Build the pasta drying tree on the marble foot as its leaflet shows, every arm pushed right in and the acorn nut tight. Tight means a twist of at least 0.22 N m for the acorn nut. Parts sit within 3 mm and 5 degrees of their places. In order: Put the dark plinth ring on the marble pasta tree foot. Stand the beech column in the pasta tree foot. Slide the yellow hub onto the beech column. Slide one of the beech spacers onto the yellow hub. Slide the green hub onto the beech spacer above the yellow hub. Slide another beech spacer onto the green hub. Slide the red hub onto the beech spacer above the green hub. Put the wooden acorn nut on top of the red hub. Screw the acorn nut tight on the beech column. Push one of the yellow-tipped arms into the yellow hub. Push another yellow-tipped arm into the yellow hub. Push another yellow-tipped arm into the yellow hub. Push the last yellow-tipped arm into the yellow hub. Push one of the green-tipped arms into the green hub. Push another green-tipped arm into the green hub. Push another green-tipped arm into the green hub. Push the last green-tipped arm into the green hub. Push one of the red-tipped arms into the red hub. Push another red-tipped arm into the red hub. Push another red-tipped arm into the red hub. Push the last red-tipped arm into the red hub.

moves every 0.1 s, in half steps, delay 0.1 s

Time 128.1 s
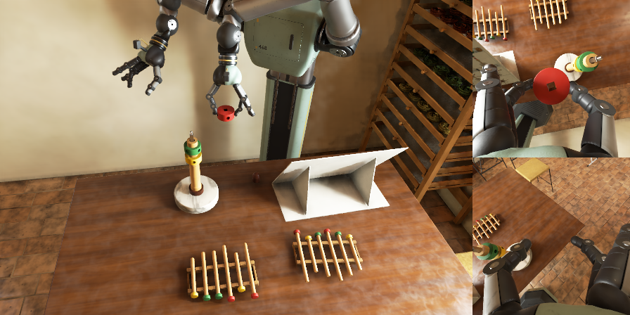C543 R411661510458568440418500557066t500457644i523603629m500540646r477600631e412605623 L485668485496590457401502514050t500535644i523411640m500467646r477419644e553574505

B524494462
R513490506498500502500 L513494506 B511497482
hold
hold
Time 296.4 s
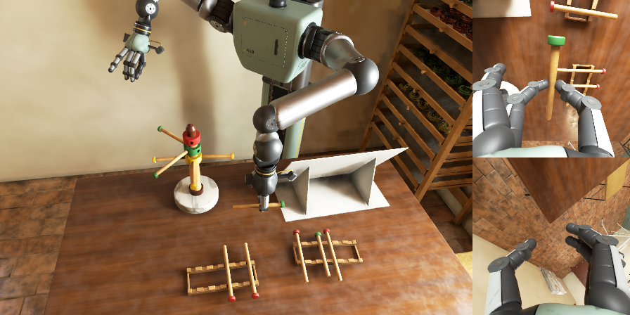C543 R409659527471587460477453415048t500466645i523532646m500531647r477602629e414595628 L518708426500600500496500400006t500514645i523422645m500490647r477416643e581615460

L416454571500566500500e436462517
L419454577500562500500e437460521
L428458577500554500500e443464521
L439464573500544502500e448458526
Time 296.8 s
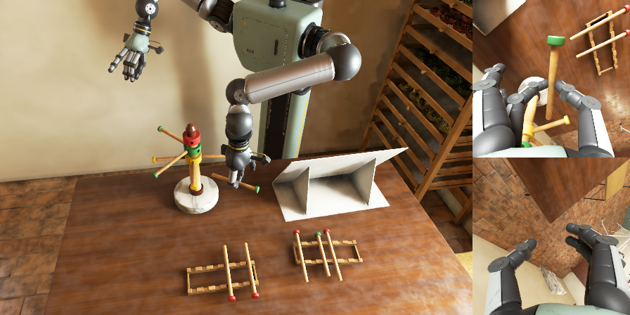C543 R409659527471587460477453415048t500466645i523532646m500531647r477602629e414595628 L500699442500600500452500412006t500514645i523422645m500490647r477416643e569607464

L453472560500534502500e458464525
L470480543500522500500
L486488523502510500500
hold
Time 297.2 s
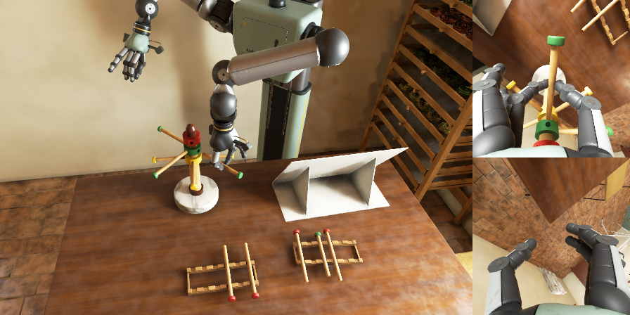C543 R408659527471587460477453415048t500466645i523532646m500531647r477602629e414596628 L492694452500600500437500422006t500514645i523422645m500490647r477416643e563601468

L502498500
hold
hold
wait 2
L504500499
